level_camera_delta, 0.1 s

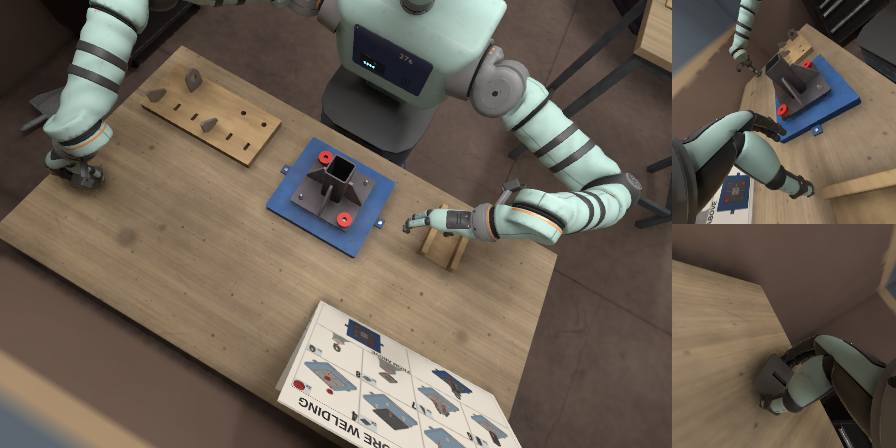R -478 673 302, 0 100 0, -100 0 5, 50, tips 13 9 105, 17 71 105, 3 72 105. L 260 572 176, 0 100 0, 99 0 -16, 70, tips 13 2 105, 18 -81 106, 3 -81 105. Base. Camera 690, 11 95 30, 99 -12 0

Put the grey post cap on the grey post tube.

R500500500500500500484t501522496i500484498m500491499 L500500500500500500501i500500500m500500500 B500500500
